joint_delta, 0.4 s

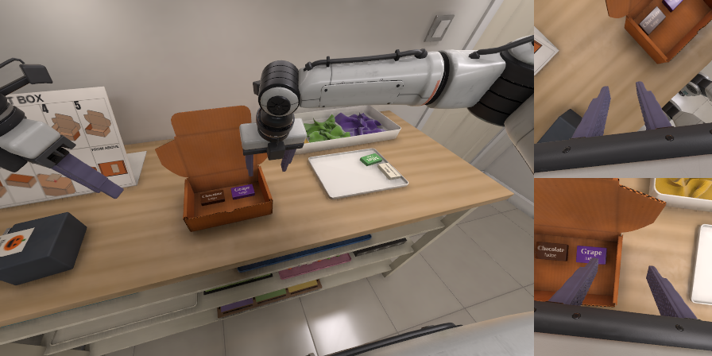R joints 104 29 -101 101 81 -77 74, 532 -103 968, 35 0 -94, -1 -100 0, 82. L joints 117 58 -107 102 108 -78 9, 484 251 1025, 14 -22 -97, -56 -82 10, 44. Torso joints 354. Base. Camera 149 -18 1326, 69 -15 -71, -22 -98 0

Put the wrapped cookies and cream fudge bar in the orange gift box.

R514666477568487477523497 L499500499501499501500500 T501
